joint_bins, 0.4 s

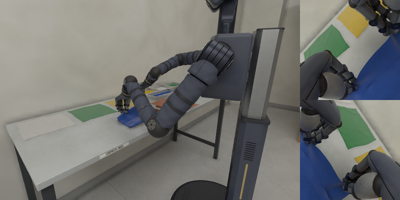R joints 83 34 -101 112 42 -67 78, 527 -66 880, 0 0 -100, 98 21 0, 0, tips 15 39 125, 20 51 126, 4 48 125, -13 47 122, -28 49 109. L joints 31 14 -32 101 26 -82 8, 557 61 854, 0 0 -100, -86 51 0, 0, tips 14 -39 125, 20 -51 126, 3 -47 126, -13 -47 121, -28 -49 110. Torso joints 681. Base. Camera 31 875 1211, 39 -87 -29, -91 -41 0

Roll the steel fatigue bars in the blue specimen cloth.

134 128 125 124 133 131 127 2 128 128 128 128 128 128 128 128 128 128 128 128 128 128 128 139 127 129 118 141 129 114 0 128 128 128 128 128 128 128 128 128 128 128 128 128 128 128 128 128 128 128
